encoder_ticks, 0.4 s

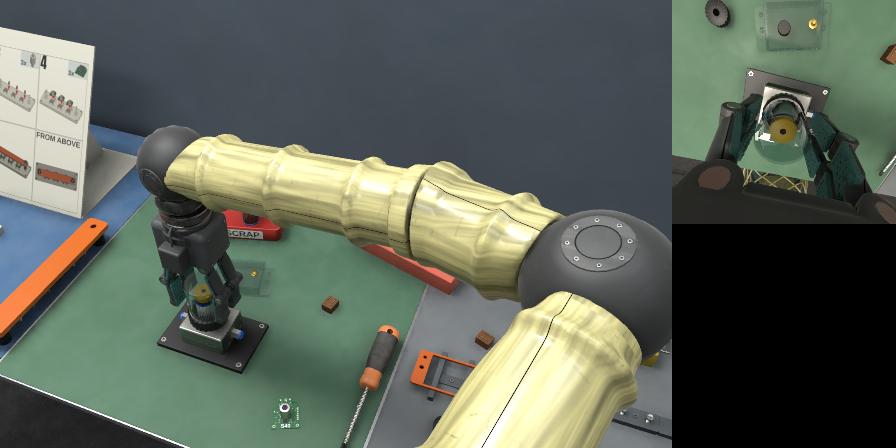R joints 108 35 70 104 -78 -77 -97, 733 -80 917, 1 0 -100, -31 -95 -1, 60. Torso joints 574. Camera 156 -339 1613, 72 9 -68, 12 -99 -1
3273,2445,2844,3226,1159,1170,941,60,574

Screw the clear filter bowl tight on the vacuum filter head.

3272,2445,2845,3224,1161,1169,858,20,573
